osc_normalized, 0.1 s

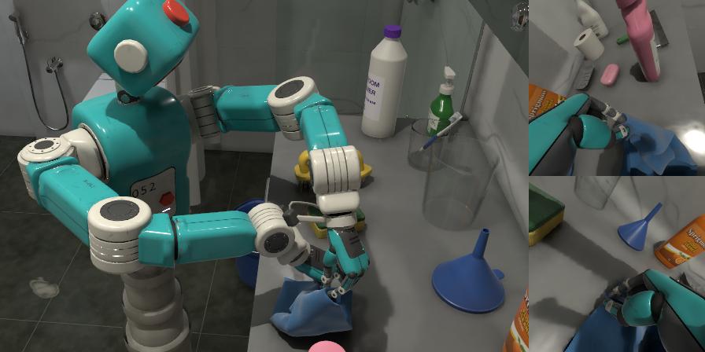R 393 121 29, -20 19 -96, 73 68 -2, 0, tips 10 27 81, 11 37 82, 4 30 42, -7 28 37, -14 28 34. L 478 46 123, -18 -27 -95, -98 0 19, 0, tips 8 -26 81, 11 -36 82, 4 -30 42, -6 -28 37, -14 -28 34. Camera 789 -336 654, -62 53 -58, 65 76 1

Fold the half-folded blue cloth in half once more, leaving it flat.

[-0.015, -0.012, 0.029, 0.002, -0.002, -0.040, 1.00, 0.000, 0.000, 0.000, 0.000, 0.000, 0.000, 0.000, 0.000, 0.000, 0.000, 0.000, 0.000, 0.000, 0.000, 0.000, 0.000, 0.000, 0.000, 0.000, 0.000, 0.000, 1.00, 0.000, 0.000, 0.000, 0.000, 0.000, 0.000, 0.000, 0.000, 0.000, 0.000, 0.000, 0.000, 0.000, 0.000, 0.000]
